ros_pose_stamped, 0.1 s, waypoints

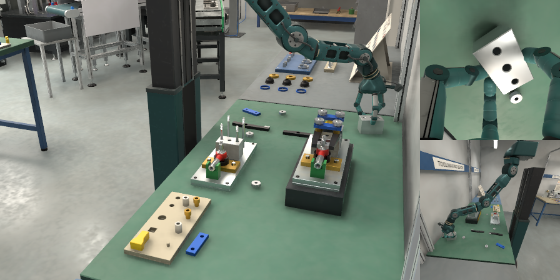R 552 243 47, 4 -15 -99, -71 -70 8, 37, tips 0 -12 144, 47 27 152, -12 7 147. Base. Camera 549 -1407 699, -32 84 -43, 94 35 -2
pose: {position: {x: 0.5521, y: 0.2434, z: 0.0470}, orientation: {x: 0.921, y: -0.383, z: 0.047, w: 0.061}}
gripper: {position: 0.0367}
thumb: {thumb_x: 0.0000, thumb_y: -0.0118, thumb_z: 0.1443}
index: {index_x: 0.0468, index_y: 0.0270, index_z: 0.1524}
middle: {middle_x: -0.0123, middle_y: 0.0071, middle_z: 0.1472}
base: {forward: 0.0000, left: 0.0000, turn_left: 0.000}

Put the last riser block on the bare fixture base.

pose: {position: {x: 0.5484, y: 0.2422, z: 0.0964}, orientation: {x: 0.920, y: -0.383, z: 0.048, w: 0.062}}
gripper: {position: 0.0223}
thumb: {thumb_x: 0.0000, thumb_y: -0.0030, thumb_z: 0.1393}
index: {index_x: -0.0032, index_y: -0.0018, index_z: 0.1305}
middle: {middle_x: 0.0120, middle_y: -0.0074, middle_z: 0.1273}
